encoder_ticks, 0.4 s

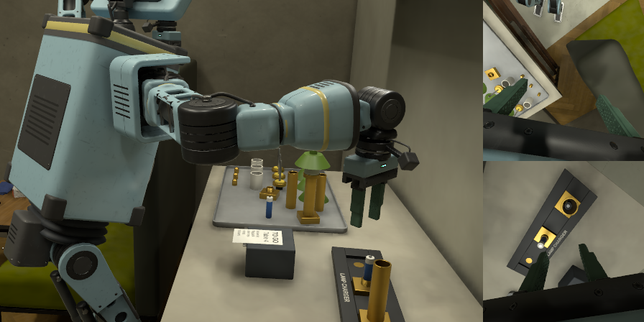R joints 110 113 -86 96 -90 96 70, 223 -689 1032, 0 0 -100, -100 -5 0, 49. L joints 4 139 37 119 138 -79 47, 353 249 1213, 0 0 -100, 0 100 0, 110. Torso joints 470. Base. Camera -516 -1195 1382, 62 73 -28, 77 -64 4
3304,3330,1067,3137,1021,3138,2847,49,2088,3628,2469,3399,3615,1149,2579,110,470,0,0,2048

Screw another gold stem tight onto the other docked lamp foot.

3322,3309,1054,3249,1031,3159,2779,49,2069,3631,2463,3401,3610,1161,2578,110,475,0,0,2048
